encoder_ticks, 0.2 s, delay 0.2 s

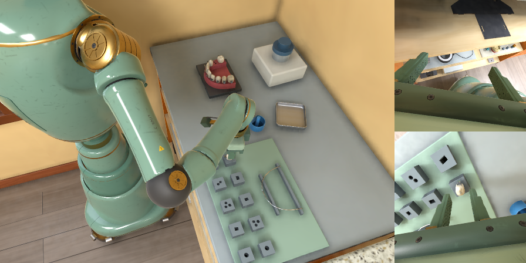R joints -50 55 34 122 91 -100 -91, 205 -485 962, 0 0 -100, 75 66 0, 33. L joints -12 21 -36 98 -144 39 -53, 267 32 804, 32 -69 -65, -86 -50 11, 110. Torso joints 460. Base. Camera -229 -713 1787, 42 36 -83, 64 -77 -1
1484,2676,2438,3438,3084,913,1011,33,1916,2287,1637,3159,413,2492,1443,110,460,0,0,2048

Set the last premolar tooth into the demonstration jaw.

1488,2673,2430,3433,3076,919,1011,33,1916,2287,1637,3159,413,2491,1443,110,461,0,0,2048
